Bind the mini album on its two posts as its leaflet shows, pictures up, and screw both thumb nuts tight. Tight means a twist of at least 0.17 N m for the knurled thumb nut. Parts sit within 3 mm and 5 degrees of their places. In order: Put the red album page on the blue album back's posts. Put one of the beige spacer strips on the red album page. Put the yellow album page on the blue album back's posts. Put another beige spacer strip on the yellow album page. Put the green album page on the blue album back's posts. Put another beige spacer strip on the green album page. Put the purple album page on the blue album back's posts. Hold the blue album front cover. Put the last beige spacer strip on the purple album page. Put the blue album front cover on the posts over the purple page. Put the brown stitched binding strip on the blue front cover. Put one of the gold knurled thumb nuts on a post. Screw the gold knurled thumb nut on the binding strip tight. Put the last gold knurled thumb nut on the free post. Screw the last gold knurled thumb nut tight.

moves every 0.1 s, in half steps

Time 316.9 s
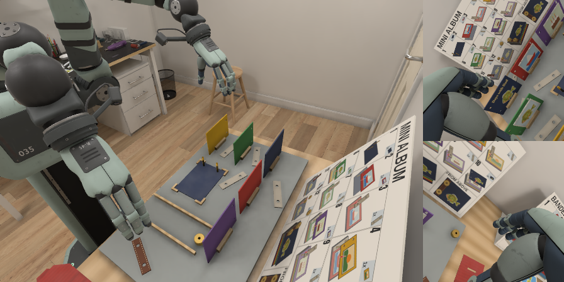C539 R462576307500600500569500427080t513490603i518589604m503589605r489590602e376526331 L495575397500600500431500573081t513510603i518411604m503411605r489410602e416507410

R496498500 L496498500
R496494500 L496494500
R496482500e503486501 L497482499e504484498
R496466502e504468500 L497466499e504466498
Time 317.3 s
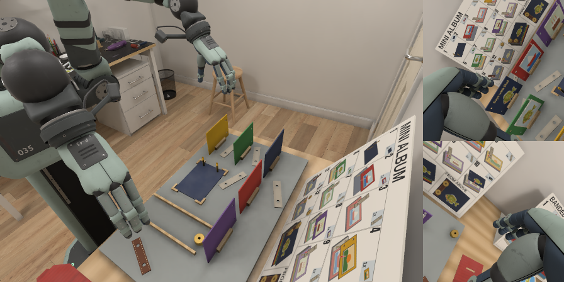C539 R461574307500600500569500427080t513490603i518589604m503589605r489590602e376525331 L495572397500600500431500573081t513510603i518411604m503411605r489410602e416506410

R498452501e503458501 L496452502e503456501
R496444500e504458505 L496442502e499456503
R496450500e504460503 L496448500e501458502
R497454499e503460501 L497454499e502458499
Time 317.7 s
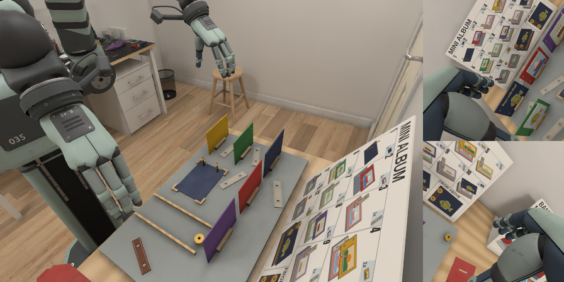C539 R461563307500600500569500428080t513490603i518589604m503589605r489590602e376515331 L495562397500600500431500573081t513510603i518411604m503411605r489410602e415497410

R497458499e503460501 L497458499e504458498
R497456499e503460501 L497456499e504458498
R496456502e502460499 L496456502e504458498
R496462502e503462496 L496462502e505460497
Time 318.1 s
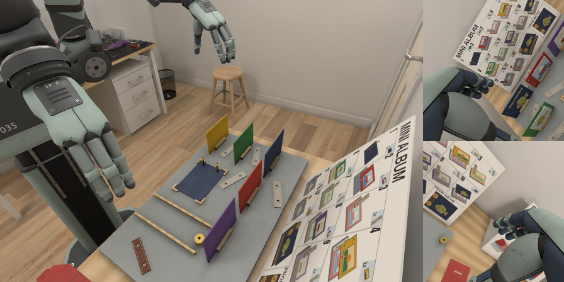C539 R462554307500600500569500428080t513490603i518589604m503589605r489590602e376506332 L495553397500600500431500573081t513510603i518411604m503411605r489410602e415488410

R496474500e502466495 L496474500e507464496
Re502482495 L497488499e507480496
hold
hold
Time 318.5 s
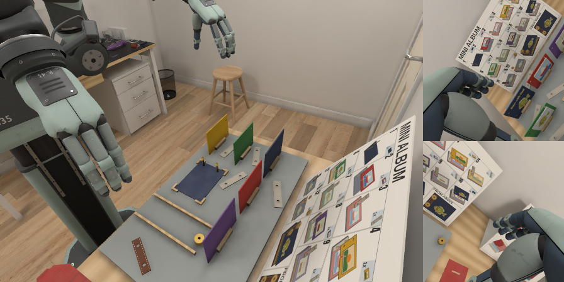C539 R462553307500600500569500427080t513490603i518589604m503589605r489590602e376502331 L495551397500600500431500573081t513510603i518411604m503411605r489410602e416483410

hold
hold
B500501502
B501508510
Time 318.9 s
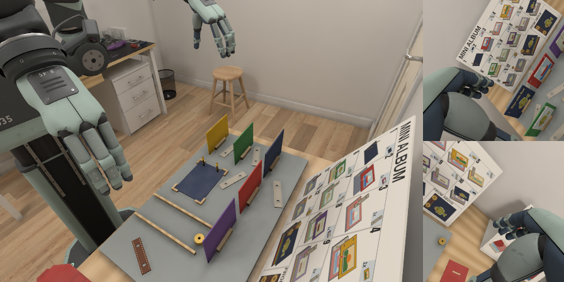C539 R462552308500600500569500428080t513490603i518589604m503589605r489590602e376502331 L495550397500600500431500572081t513510603i518411604m503411605r489410602e416483410

B503520524
B505532539
B506543551
B506550560
